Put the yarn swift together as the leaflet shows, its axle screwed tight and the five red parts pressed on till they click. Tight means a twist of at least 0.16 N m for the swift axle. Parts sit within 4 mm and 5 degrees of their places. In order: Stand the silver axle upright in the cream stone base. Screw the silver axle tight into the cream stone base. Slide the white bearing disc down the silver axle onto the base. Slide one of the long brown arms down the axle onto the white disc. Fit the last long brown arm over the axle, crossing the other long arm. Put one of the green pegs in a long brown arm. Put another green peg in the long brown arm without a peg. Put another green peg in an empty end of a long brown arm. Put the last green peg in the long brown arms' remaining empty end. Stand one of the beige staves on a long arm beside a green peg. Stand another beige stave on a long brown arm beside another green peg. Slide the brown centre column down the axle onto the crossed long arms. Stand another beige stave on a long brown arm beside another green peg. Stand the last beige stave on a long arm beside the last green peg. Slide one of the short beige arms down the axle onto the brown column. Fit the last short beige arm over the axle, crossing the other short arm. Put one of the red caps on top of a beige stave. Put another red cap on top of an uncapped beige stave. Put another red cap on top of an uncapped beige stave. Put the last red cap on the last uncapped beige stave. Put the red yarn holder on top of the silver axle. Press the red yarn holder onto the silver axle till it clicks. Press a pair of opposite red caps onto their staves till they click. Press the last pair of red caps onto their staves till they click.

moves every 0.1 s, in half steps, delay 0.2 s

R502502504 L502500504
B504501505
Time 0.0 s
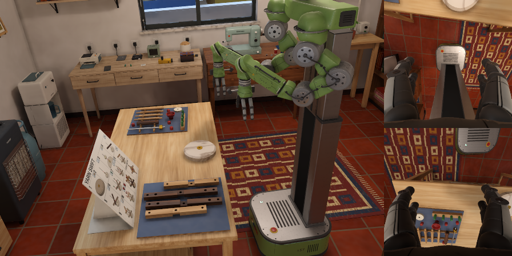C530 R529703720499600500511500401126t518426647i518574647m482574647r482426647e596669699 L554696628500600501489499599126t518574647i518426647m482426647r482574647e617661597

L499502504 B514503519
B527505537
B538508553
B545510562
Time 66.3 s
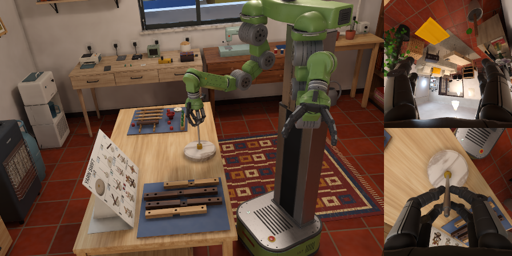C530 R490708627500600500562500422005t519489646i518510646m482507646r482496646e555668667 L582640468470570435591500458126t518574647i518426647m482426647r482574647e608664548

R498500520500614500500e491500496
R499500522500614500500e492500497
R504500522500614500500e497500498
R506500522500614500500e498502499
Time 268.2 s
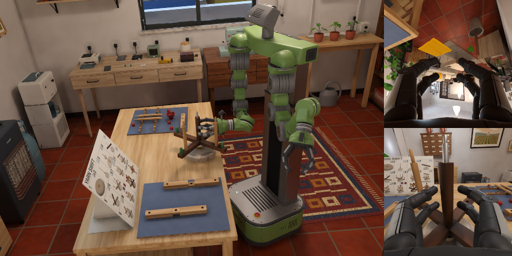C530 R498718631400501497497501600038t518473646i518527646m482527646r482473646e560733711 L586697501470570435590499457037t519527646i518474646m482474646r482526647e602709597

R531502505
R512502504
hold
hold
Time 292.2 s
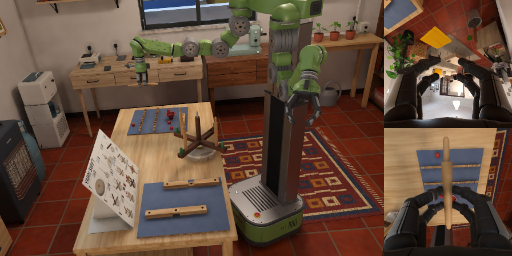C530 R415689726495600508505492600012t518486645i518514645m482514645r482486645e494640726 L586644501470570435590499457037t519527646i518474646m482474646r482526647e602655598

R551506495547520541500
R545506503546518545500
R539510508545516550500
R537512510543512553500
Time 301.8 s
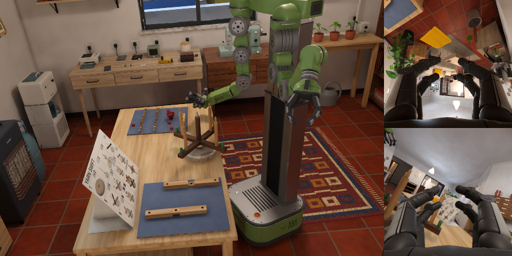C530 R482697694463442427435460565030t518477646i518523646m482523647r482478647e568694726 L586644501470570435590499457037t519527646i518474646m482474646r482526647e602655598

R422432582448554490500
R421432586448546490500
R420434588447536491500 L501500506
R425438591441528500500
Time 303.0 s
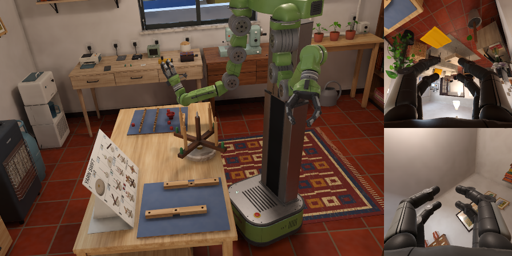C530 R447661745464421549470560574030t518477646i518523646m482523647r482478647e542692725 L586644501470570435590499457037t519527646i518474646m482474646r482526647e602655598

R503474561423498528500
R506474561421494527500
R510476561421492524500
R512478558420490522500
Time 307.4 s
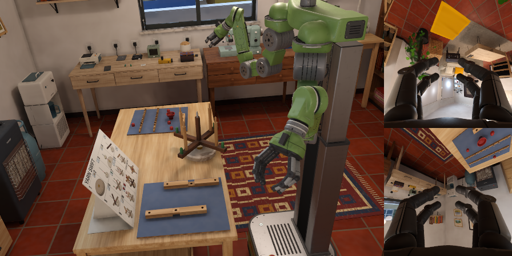C530 R523639748444569545437500422030t518477646i518523646m482523647r482477647e574664690 L538645419448570450569499427037t519527646i518474646m482474646r482526647e588655503

hold
hold
hold
hold
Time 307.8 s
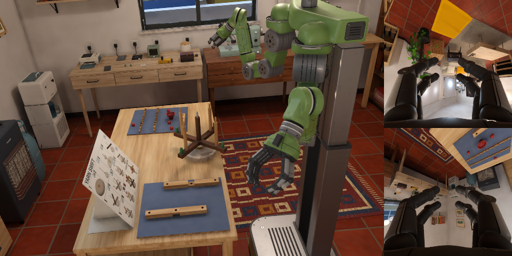C530 R526639748444569545436500423030t518477646i518523646m482523647r482477647e575664688 L537644418448569451568499427037t519527646i518474646m482474646r482526647e588655500

hold
hold
hold
hold
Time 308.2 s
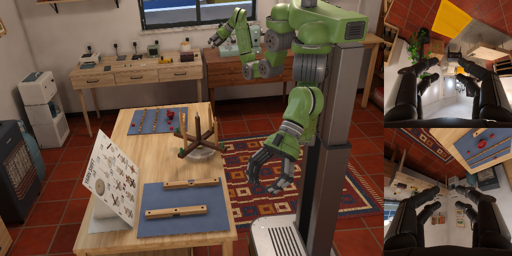C530 R525639748444570545437500423030t518477646i518523646m482523647r482477647e575664688 L537644418448569451568499427037t519527646i518474646m482474646r482526647e588655500

hold
hold
L497510518
L492524536502502497500
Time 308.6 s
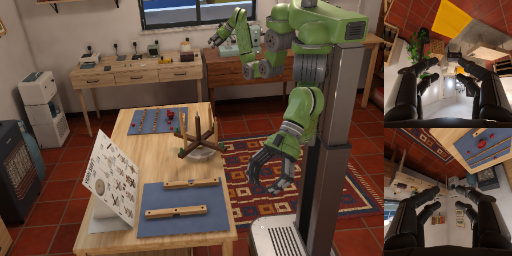C530 R525639748444570545437500423030t518477646i518523646m482523647r482477647e575664688 L537644418448569451568499427037t519527646i518474646m482474646r482526647e588655500

L481540560503506492500
L474552580505508489500
L467562594510512483500
L460564600512514479500
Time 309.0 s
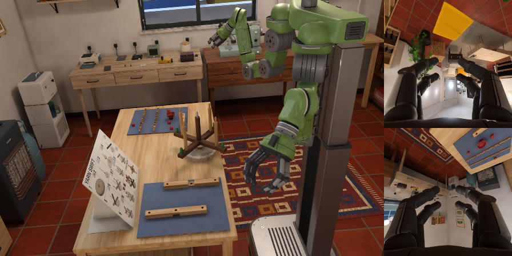C530 R525639747444570546436500423030t518477646i518523646m482523647r482477647e575664688 L533652430449573454566497424037t519527646i518474646m482474646r482526647e588660509

L456570599513518475500
L453572597515520472500
L452572594518522471500
L452570591517522473500
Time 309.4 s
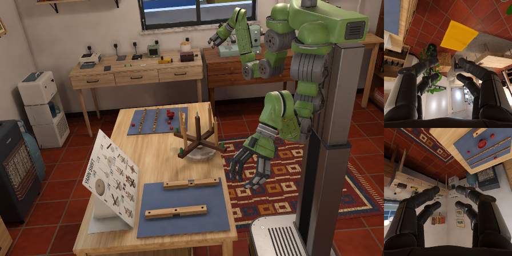C530 R525639748444570545436500423030t518477646i518523646m482523647r482477647e575664688 L526664448457582464557494418037t519527646i518474646m482474646r482526647e586662520

L455572593517524473500
L459574598517524473500
L462576601516524474500e489498522
L466576601514524478500e489502522
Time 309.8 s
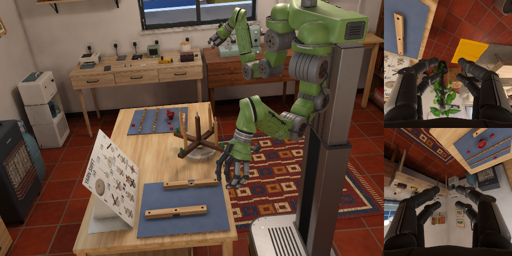C530 R525639748444570545437500423030t518477646i518523646m482523647r482477647e575664688 L516680469470593480542494409037t519527646i518474646m482474646r482526647e583662525

L470572599514522481500e490508520
L475568600513520482500e487512518
L477566604512520484500e490514520
L479566611509518487500e494516523
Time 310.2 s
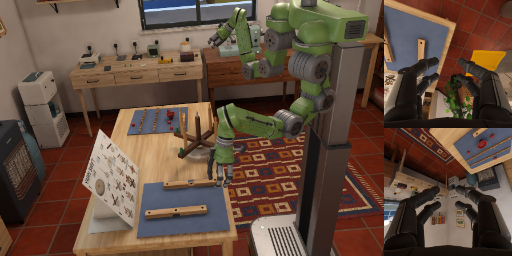C530 R525639748444570545436500423030t518477646i518523646m482523647r482477647e575664688 L509696490484598492526497404037t519527646i518474646m482474646r482526647e581663529

L481564612508516489500
L483560613506514492500
L480554614504512495500
L480552616504510495500
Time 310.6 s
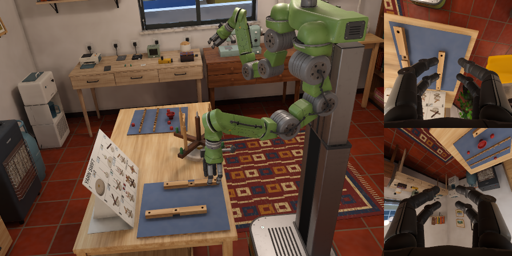C530 R525639748444570545437500423030t518477646i518523646m482523647r482477647e575664688 L504709514494600499514500401037t519527646i518474646m482474646r482526647e580667534

L480554616502508497500
L483558616501506498500
L485564613500506500500
L488570602500506500500
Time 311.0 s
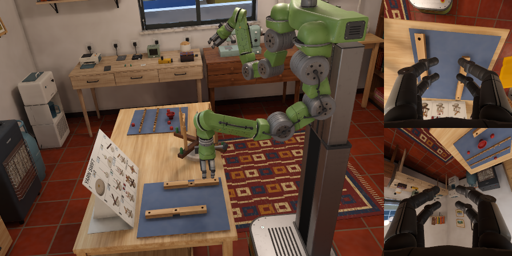C530 R525639748444570545436500423030t518477646i518523646m482523647r482477647e575664688 L500723541499600499506500400037t519527646i518474646m482474646r482526647e577672540

L492574576
L498572548503502500500
L499560522
L501544506
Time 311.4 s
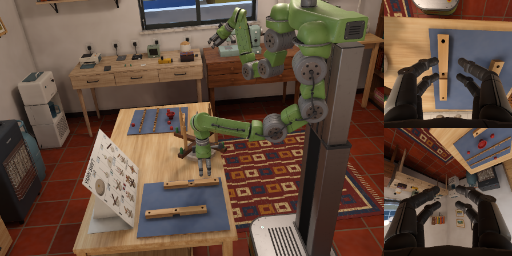C530 R525639748444570545437500423030t518477646i518523646m482523647r482477647e575664688 L498736558500600498503498400037t519527646i518474646m482474646r482526647e573677545

L501524498
hold
hold
hold
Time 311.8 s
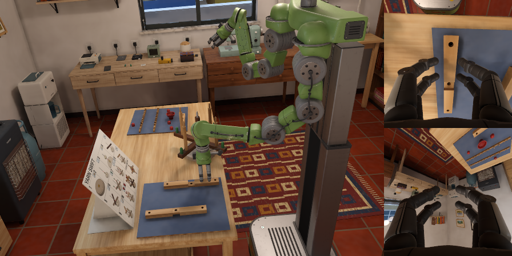C530 R525639748444570545437500423030t518477646i518523646m482523647r482477647e575664688 L498744560500600499503499400037t519527646i518474646m482474646r482526647e573678545

hold
hold
L502498494
L501498491500502500500
L500498493
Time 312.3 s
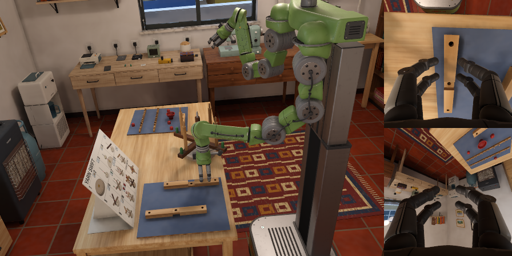C530 R525639748444570545437500423030t518477646i518523646m482523647r482477647e575664688 L498744560500600500503500400037t519527646i518474646m482474646r482526647e573678545

L501498496
hold
hold
hold
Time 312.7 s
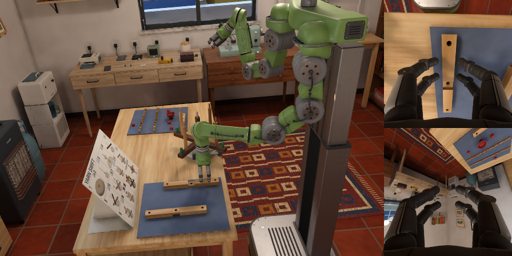C530 R525639748444570545437500423030t518477646i518523646m482523647r482477647e575664688 L498744559500600499502499400037t519527646i518474646m482474646r482526647e573678545

L505506496
L510516497502498501500
L508524499
L506526499
L501522498
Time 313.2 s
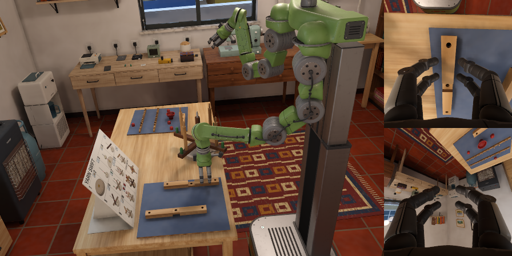C530 R525639748444570545437500423030t518477646i518523646m482523647r482477647e575664688 L499747558500600500503500400037t519527646i518474646m482474646r482526647e574679544

L502518497
L501510498
L503504500
hold
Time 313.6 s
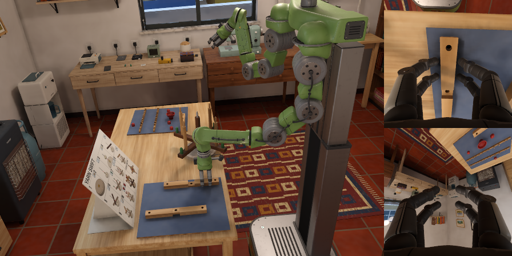C530 R525639748444570545437500423030t518477646i518523646m482523647r482477647e575664688 L499751558500600500503500400037t519527646i518474646m482474646r482526647e574680544

hold
Lt500497500i500502500m500502500r500497500
Lt500492500i500508500m500505500r500495500
Lt500495500i500506500r500495500
Lt500498500m500505500r500495500
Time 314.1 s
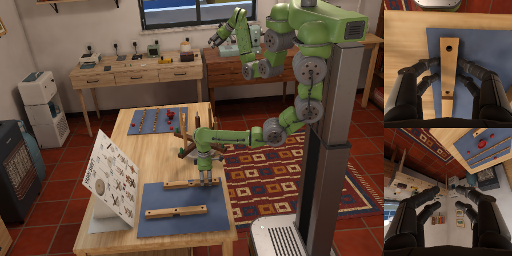C530 R525639748444570545437500423030t518477646i518523646m482523647r482477647e575664688 L499751559500600500503500400031t519523647i518476646m482476646r482524647e574680544

Lt500502500i500499500m500505500r500495500
Lt500494498i500508498m500507498r500492497
Lt500483494i500523491m500522491r500477490
Lt500474489i500535483m500534483r500465482
Lt500473488i500537480m500537480r500463480
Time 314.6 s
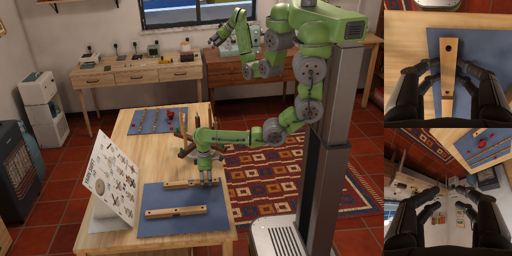C530 R525639748444570545437500423030t518477646i518523646m482523647r482477647e575664688 L499751559500600500503500400026t519521646i518479646m482479647r482521647e574680544

Lt500475488
Li500536481m500536481r500465481
Lt500476489i500535482m500535482r500466482
Lt500477489m500534482r500467483
L501496498
L502486497
L502472497
L501464498
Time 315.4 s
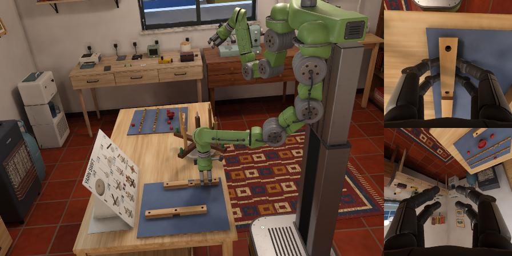C530 R525639748444570545437500423030t518477646i518523646m482523647r482477647e575664688 L499751558500600500503500400023t519519646i518480646m482480646r482519646e574680544

L500464500
L500476500
hold
hold
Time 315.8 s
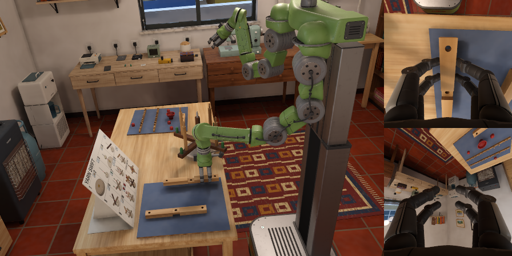C530 R525639748444570545437500423030t518477646i518523646m482523647r482477647e575664688 L499744559500600500503500400023t519519646i518480646m482480646r482519646e574679544

Re499500502 L501478498499498502500e500488500
L502450501499496502500
L502420511500486503500
L502400521500476503500
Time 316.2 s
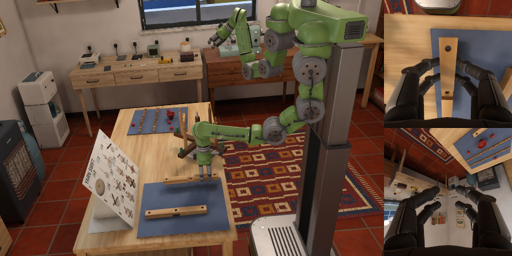C530 R525639748444570545437500423030t518477646i518523646m482523647r482477647e575664688 L498741559499600500504500400023t519519646i518480646m482480646r482519646e575677545

L500388542501464506500
L496388564500456507500
L496394578500454507500
L496398588501456506500
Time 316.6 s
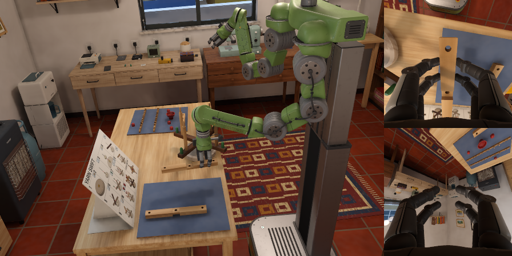C530 R525639748444570545437500423030t518477646i518523646m482523647r482477647e575664688 L498718567495600499527501404023t519519646i518480646m482480646r482519646e573672547

L496408598501462506500
L495418607501468506500
L494426611501476506500
L494432614502480504500
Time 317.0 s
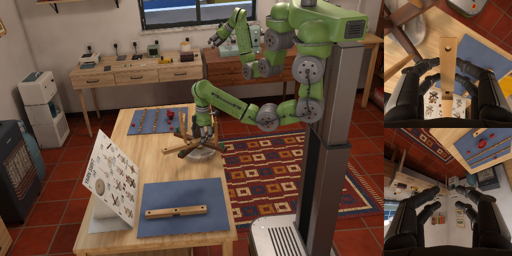C530 R525639748444570545436500423030t518477646i518523646m482523647r482477647e575664688 L497701584492600498551502414023t519519646i518480646m482480646r482519646e567663557

L499438615503484502500
L503440616503486502500
L510440616504486501500
L517440613504486498500
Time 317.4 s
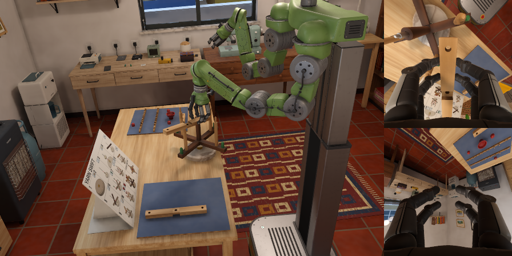C530 R525639748444570545436500423030t518477646i518523646m482523647r482477647e575664688 L496688609490599497563504422023t519519646i518480646m482480646r482519646e559653571

L523442605505484496500
L525450595506482492500
L528472574504482491500
L527498551504484491500
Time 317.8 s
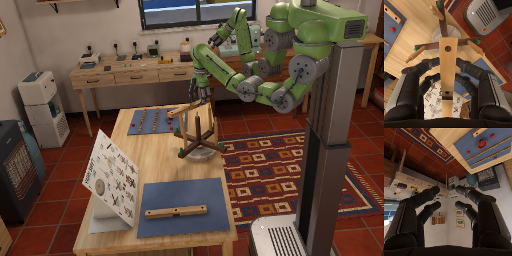C530 R525639748444570545436500423030t518477646i518523646m482523647r482477647e575664688 L499676632493600498571503430023t519519646i518480646m482480646r482519646e554641586

L522530528505488494500
L513550512504492498500
L506556502501496498500
L502544497
